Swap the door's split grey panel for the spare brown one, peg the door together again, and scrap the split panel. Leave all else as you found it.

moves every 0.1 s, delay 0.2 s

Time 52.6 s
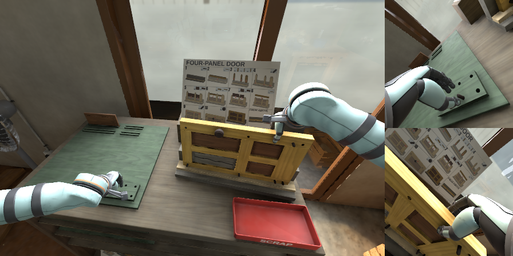C539 R569591352500600500525500597017t513522604i520552606m505552605e613565275 L435638334496600505515506401020t512476605i520444606m506444606e378572273 E514536

L540477503511508506500
L550474504514510507500
L556472503515512507500
L559472502516512508500e544539531
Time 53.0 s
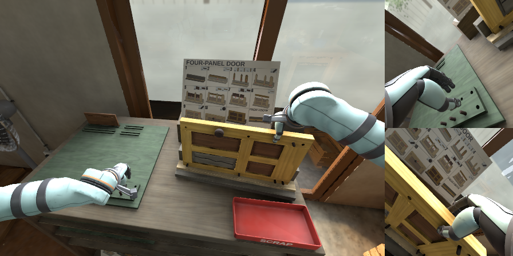C539 R569591352500600500525500597017t513522604i519552606m505552605e613564275 L447626336491598517506517402023t512479605i520443606m506443606e383577279 E514536

L559475500517512508500e549532530
L560477497518513508500e550524528
L561480495518514509500e551516527
L561483493518514509500e550508527
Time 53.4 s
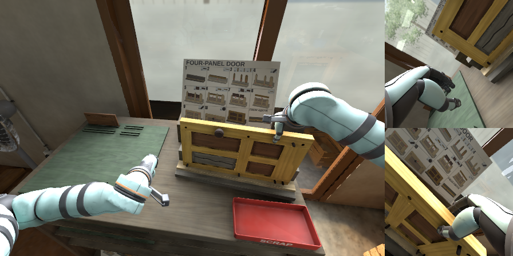C539 R569591352500600500525500597017t513522604i519552606m505552605e613564275 L469616338485591538488537408023t512479605i520443606m506443606e401595292 E514536

L561486491518514509500e549501526
L561488489518515509500e549494525
L561490488518515509500e548488523
L560491488518515509500e548483521
